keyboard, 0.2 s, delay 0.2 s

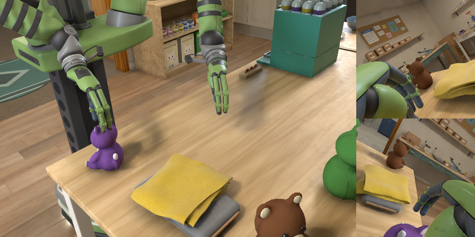R -242 471 770, 12 97 -21, 47 -24 -85, 106, tips 15 -19 143, 23 101 144, 6 102 144. L 92 497 845, 6 84 -54, -8 55 83, 39, tips 15 -14 146, 23 -68 144, 6 -68 144. Camera 613, -3 53 85, 100 6 0

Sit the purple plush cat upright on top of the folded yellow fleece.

R> d1 f2 L> x1
